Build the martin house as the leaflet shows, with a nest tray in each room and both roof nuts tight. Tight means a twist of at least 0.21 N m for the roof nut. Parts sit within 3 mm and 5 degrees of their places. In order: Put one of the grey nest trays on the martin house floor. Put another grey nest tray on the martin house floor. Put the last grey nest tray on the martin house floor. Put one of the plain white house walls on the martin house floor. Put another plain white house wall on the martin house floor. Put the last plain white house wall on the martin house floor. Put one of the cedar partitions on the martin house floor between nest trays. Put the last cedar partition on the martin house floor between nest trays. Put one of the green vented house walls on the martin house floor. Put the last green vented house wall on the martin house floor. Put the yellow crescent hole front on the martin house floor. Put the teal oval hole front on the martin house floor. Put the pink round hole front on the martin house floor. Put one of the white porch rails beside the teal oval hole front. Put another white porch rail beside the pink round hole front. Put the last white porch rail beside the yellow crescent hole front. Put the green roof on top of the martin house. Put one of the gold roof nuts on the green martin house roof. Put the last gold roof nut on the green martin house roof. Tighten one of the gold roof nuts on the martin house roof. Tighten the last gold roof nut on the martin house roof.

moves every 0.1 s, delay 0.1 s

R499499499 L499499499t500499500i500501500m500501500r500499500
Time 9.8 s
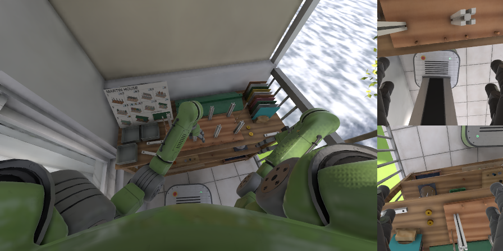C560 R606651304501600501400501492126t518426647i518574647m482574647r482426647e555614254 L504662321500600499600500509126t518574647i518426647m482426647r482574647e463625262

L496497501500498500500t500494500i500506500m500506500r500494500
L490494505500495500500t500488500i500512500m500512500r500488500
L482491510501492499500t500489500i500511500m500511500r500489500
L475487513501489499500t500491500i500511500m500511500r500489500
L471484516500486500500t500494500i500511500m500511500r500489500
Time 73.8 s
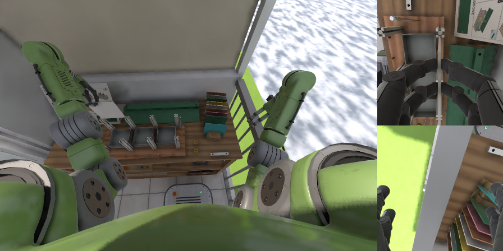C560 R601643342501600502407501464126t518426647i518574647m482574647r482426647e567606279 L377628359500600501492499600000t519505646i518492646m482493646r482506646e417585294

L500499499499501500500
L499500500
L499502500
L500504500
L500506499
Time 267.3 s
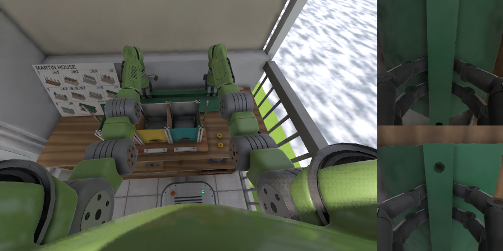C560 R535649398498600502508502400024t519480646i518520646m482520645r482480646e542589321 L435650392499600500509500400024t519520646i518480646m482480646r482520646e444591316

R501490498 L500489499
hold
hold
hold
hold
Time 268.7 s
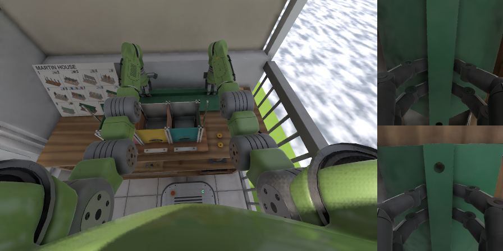C560 R535646398498600502508502400024t519480646i518520646m482520645r482480646e542587321 L435648392499600500509500400024t519520646i518480646m482480646r482520646e443589316

R501496497
hold
hold
hold
R501496498 L500496498
R501493498e500495503 L500492497e500494502
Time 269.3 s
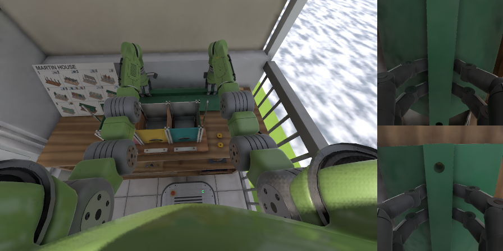C560 R535646398498600502508502400024t519480646i518520646m482520645r482480646e542587320 L435647392499600500509500400024t519520646i518480646m482480646r482520646e444589316

R501488498e500489503 L500487497e500488502
R501482497e500483503 L500483497e500483502
R501477497e500479503 L500478498e500479503
R501476497e500478503 L500475498e500478503
R501476498e500478503 L500475498e500478503
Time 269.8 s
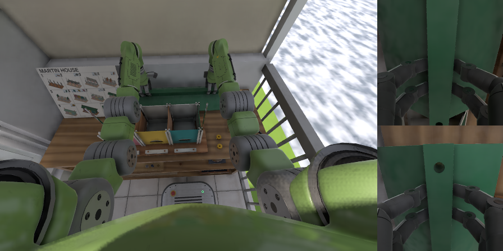C560 R535645398498600502508502400024t519480646i518520646m482520645r482480646e543587320 L435646392499600500509500400024t519520646i518480646m482480646r482520646e444589316

R501479498e500480503 L500479497e500479502
R501480498e500480503 L500480497e500479502
R501481498e500480503 L500480497e500479502
R501481498e500480503 L500480498e500479502
R501481497e500480503 L500481498e500480503
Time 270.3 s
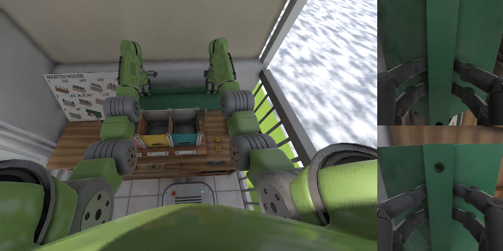C560 R535644398498600502508502400024t519480646i518520646m482520645r482480646e542586321 L435645392499600500509500400024t519520646i518480646m482480646r482520646e444588316

R501480497e500480503 L500480498e500480502
R501480497e500480503 L500479497e500480502
R501480497e500480503 L500479497e500480502
R501481498e499480503 L500481497e500480502
R501481498e499480503 L500481497e500480502
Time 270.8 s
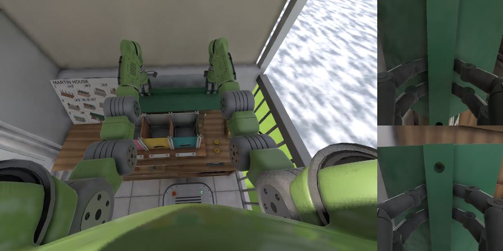C560 R535644398498600502508502400024t519480646i518520646m482520645r482480646e543585320 L435645392499600500509500400024t519520646i518480646m482480646r482520646e444587316

R501481498e500480503 L500480497e500480503
R501481497e500480503 L500479498e500480503
R501481497e500481503 L500480498e500480503
R501482497e500482503 L500482497e500481502
R501481497e499481503 L500481497e500480502
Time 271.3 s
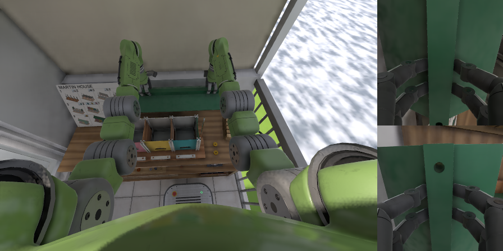C560 R535644398498600502508502400024t519480646i518520646m482520645r482480646e543586320 L435644392499600500509500400024t519520646i518480646m482480646r482520646e444588316

R501480497e499480503 L500480497e500479503
R501480498e499479504 L500479497e500479503
R501481498e500480504 L500481497e500480503
R501481497e500481503 L500481498e500481503
R501482497e500482503 L500482498e500482503
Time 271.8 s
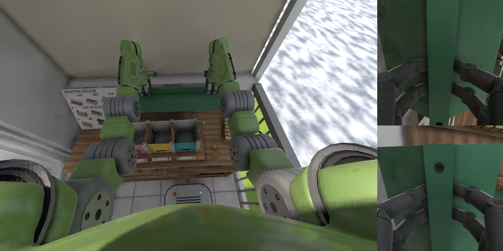C560 R535644398498600502508502400024t519480646i518520646m482520645r482480646e543586320 L435645392499600500509500400024t519520646i518480646m482480646r482520646e444588316

R501484497e500483503 L500483497i500523490e500482502
R501484498e500482503 L500484497e500482502
R501487498e500484503 L500486497e500483502
R501492497e500490503 Le500488502
L500496497
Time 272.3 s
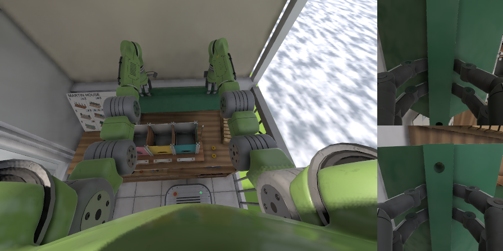C560 R535645398498600502508502400024t519480646i518520646m482520645r482480646e543587320 L435646392499600500509500400024t519520646i518480646m482480646r482520646e444588316

hold
hold
hold
hold
B497497500
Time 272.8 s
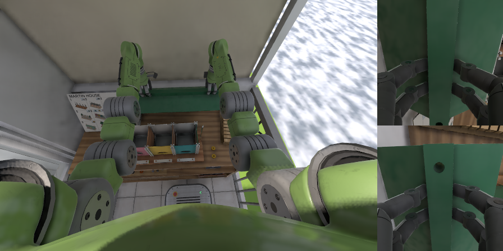C560 R535645398498600502508502400024t519480646i518520646m482520645r482480646e543587320 L435646391499600500509500400024t519520646i518480646m482480646r482520646e444589315

B487489500
B474479500
L504494493 B464472500
B459468500
B459468500
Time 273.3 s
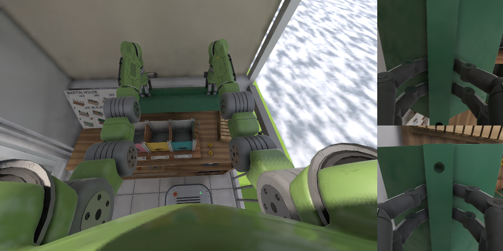C560 R536646396499600501508501400024t519480646i518520646m482520645r482480646e544587317 L436647390500600499509499400024t519520646i518480646m482480646r482520646e446589312

B465473500
B476481500
B489491500
hold
hold
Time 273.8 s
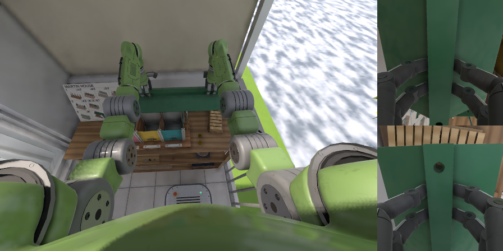C559 R534645399498600502508502400024t519480646i518520646m482520645r482480646e540587324 L433645393499600500509500400024t519520646i518480646m482480646r482520646e441588319

hold
hold
hold
hold
hold
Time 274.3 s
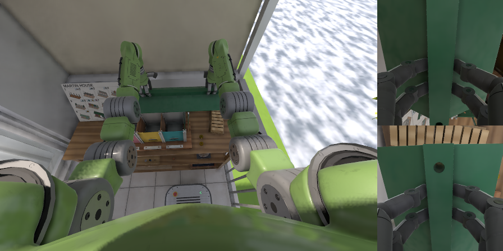C560 R536645397498600502508502400024t519480646i518520646m482520645r482480646e543587319 L435646391499600500509500400024t519520646i518480646m482480646r482520646e444589315

hold
Rt500517493i500476489r500524489
R498498499
R494494500500498500500 L495494494500498500500
R488490503500496500500 L489489489500496500500
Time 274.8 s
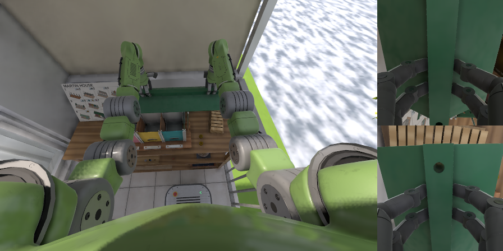C560 R535645398498600501508501400024t519480646i518520646m482520645r482480646e542586320 L435646391499600499509499400024t519520646i518480646m482480646r482520646e443589314

R479484505501494500500 L480486484500494500500
R470481505501493500500 L473485480500493500500
R465480499500494499500 L468483479500494499500
R464479491500496499500 L466482480500496499500
R464482481 L466483477
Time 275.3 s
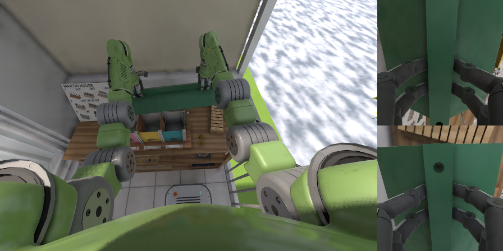C560 R522638401499600501518501402024t519480646i518520645m482520645r482480646e535577325 L423640384500600500520500402024t519520646i518480646m482480646r482520646e438590310

R464484473 L466485473
R467489466500501501500 L468488471499501500500
R469492462500503501500 L469489471499503500500
R470497458499504501500 L469493471499504501500
R470500455499505501500 L468497471499505501500
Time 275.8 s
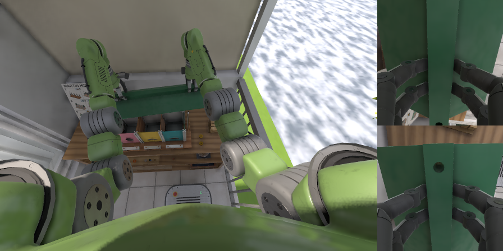C560 R504632388499600502518503402024t519480646i518520645m482520645r482480646e527582315 L404634372500600500519500402024t519520646i518480646m482480646r482520646e430589302

R473505455499505500500 L471501473499505500500
R477507458499505500500 L474503476499505500500
R484508467499504500500 L481504481500504500500e492499491
R491507476499503500500 L488504486500503500500
R497505486 L495502492
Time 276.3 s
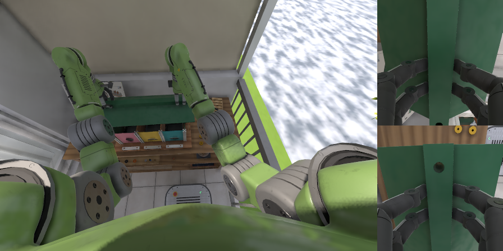C560 R489636366499600502510503400024t519480646i518520645m482520645r482480646e524594298 L389636359500600500510500401024t519520646i518480646m482480646r482520646e425591293

hold
R503499499
Lt500484493i500522491m500523491r500476490
hold
L501500497
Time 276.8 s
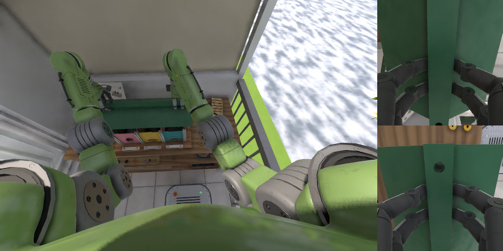C560 R488637364498600502508502400024t519480646i518520645m482520645r482480646e523594297 L387637357500600500509500400024t519520646i518480646m482480646r482520646e424592292

R502499499500500499500 L501503496
R503500500 L502504497500500499500t500483493i500523491m500524490r500475489
R503502500 L502504499
R503504499 L502504499
R502504499i500475489m500474488r500525489 L501504499
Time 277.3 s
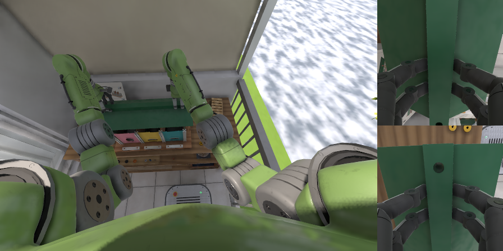C560 R488638364499600501508501400024t519480646i518520645m482520645r482480646e523595298 L388640357501600499509499400024t519520646i518480646m482480646r482520646e424594292

R502504499 L501504498
R501504498 L501504498
R502506498 L501504498
R502508499 L502504499
R502508499 L502503499
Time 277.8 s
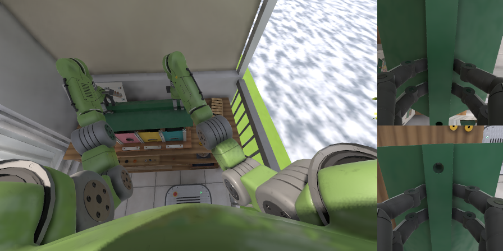C560 R488640365499600502509502400024t519480646i518520645m482520645r482480646e523596299 L388644358501600499509499400024t519520646i518480646m482480646r482520646e424596293

Rt500519492i500475489m500473488r500527488 L502500500
Ri500474489
hold
R503507498m500472487
R503505498r500528488 L503493500501500501500
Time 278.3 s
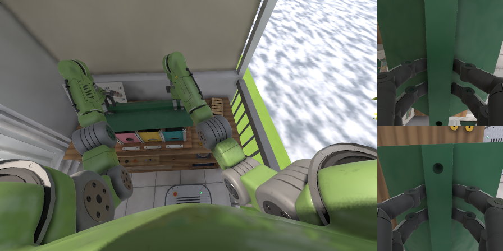C560 R488640365500600502509502400023t519480646i518520645m482520645r482480646e523596299 L388645358501600499510499400024t519520645i518480646m482480646r482520646e424597293

R504502497500500501500 L504487500501500502500
R504500496501500502500 L504484499501500502500
R504497496501501503500 L504484498501500502500
R504495496501501503500 L504485498501501503500
R503494496 L503485497
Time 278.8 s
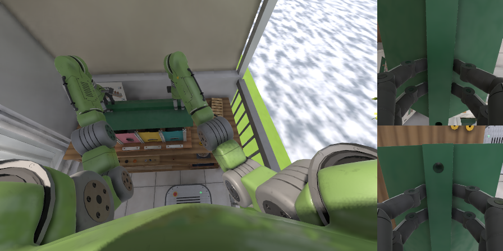C560 R489639364498600503508503400024t519480646i518520645m482520645r482480646e524597297 L388640358499600501510501400024t519520645i518480646m482480646r482520646e425595292

R502494497501500501500 L502489497501500501500
hold
Rm500473488r500527488
hold
hold
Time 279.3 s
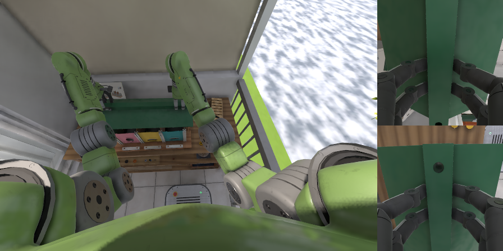C560 R489638364496600504508504400024t519480646i518520645m482520645r482480646e525597296 L388637357496600502509502400024t519520645i518480646m482480646r482520646e426594291

L502497498
R503498498
R504497498
hold
R503498498
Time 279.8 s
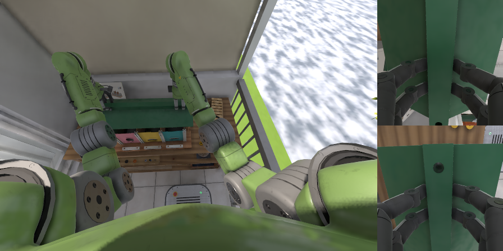C560 R489638364495600504508504400024t519480646i518520645m482520645r482480646e525597296 L389637357497600502509502400024t519520645i518480646m482480646r482520646e426594291

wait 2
R501497499500500499500 L499500498500500499500t500485494i501524490r501476490
R501497500500500498500 L498502498
R501499499500500498500 L498504498500499499500
R501502498 L498504498
R502503499 L499504498500500500500
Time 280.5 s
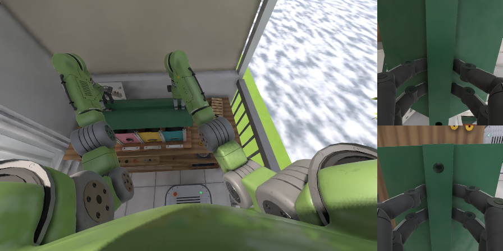C560 R489638364498600503508504400024t518480646i518520645m482520645r482480646e524596296 L388639357499600502510502400024t519520645i518480646m482480646r482520646e425595291

R503505499 L500504498
R504506499 L500504498
R503506499 L500505498
R502506499 L500505498
R502506499 L500505498
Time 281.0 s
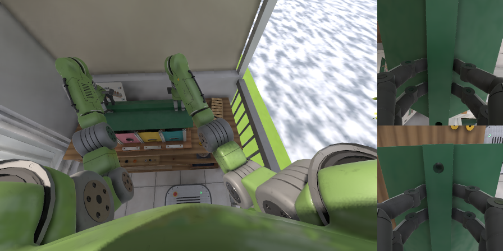C560 R489641364498600503508504400024t518480646i518520645m482520645r482480646e524599296 L388643357499600501509502400024t519520645i518480646m482480646r482520646e425597291

L500503499
R503500499
hold
R503499498i500475490 Li501524490m501525489r501476490
L500497498
L500498498
R503503499 L500501498
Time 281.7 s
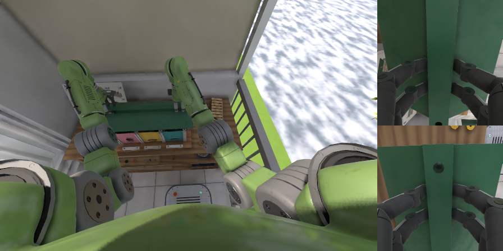C560 R489643364498600503508504400024t518480646i518520645m482520645r482480646e524600296 L388645357499600501509502400024t519520645i518480646m482480646r482520646e425598291

R503507499501500500500 L500505497
R502509499 L500507498
R501510498 L499508499
R500512498 L500510499501500501500
R500516498 L501515499
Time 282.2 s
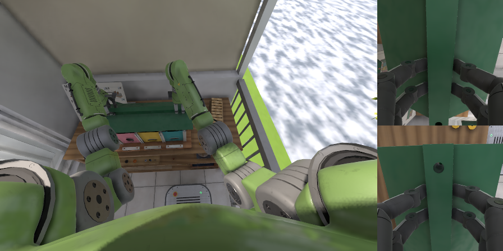C560 R489648364498600504508504400024t518480646i518520645m482520645r482480646e524603296 L388649357499600501509502400024t519520645i518480646m482480646r482520646e425602290

R502521498 L502520500
R503525498 L502523499
R503521499 L502519499
R503515499 L501514499
R503510499 L501509499
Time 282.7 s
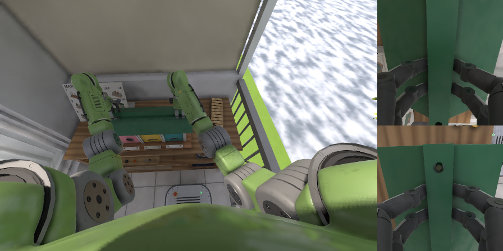C560 R489660364498600504508504400024t519480646i518520645m482520645r482480646e525609295 L388661357498600502509502400024t519520646i518480646m482480646r482520646e426608290

R502508499t500514495i500481493m500480492r500521492 L500508498t500488496i501519493m501519493r501481493
R502504499t500505498i500493498m500493498r500507498 Lt500496499i500507498m500507498r500493498
Rt500499500i500501500m500501500r500499500 L500499499t500501500i500499500m500499500r500501500
Rt500499500i500501500r500499500 L500498499t500501500i500499500m500499500r500501500
Rt500498500i500501500m500501500r500499500 Lt500501500i500498500m500498500r500501500
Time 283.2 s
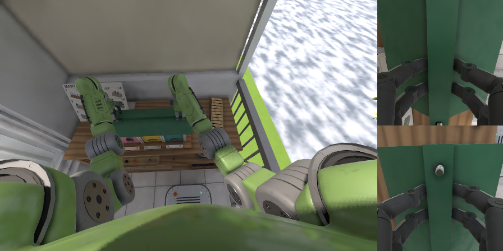C560 R489663364498600504508504400028t518478646i518522646m482522646r482478646e525610295 L388664358498600502509502400028t519522646i518478647m482478647r482523646e426609290

Rt500498500i500502500m500502500r500498500 Lt500502500i500498500m500498500r500501500
Rt500494500i500506500m500505500r500494500 Lt500506500i500494500m500494500r500506500
Rt500492500i500509500m500509500r500491500 Lt500509500i500491500m500491500r500510500
R501499499i500507501m500508501 Lt500507500r500508500
Rt500496501 Lr500504500
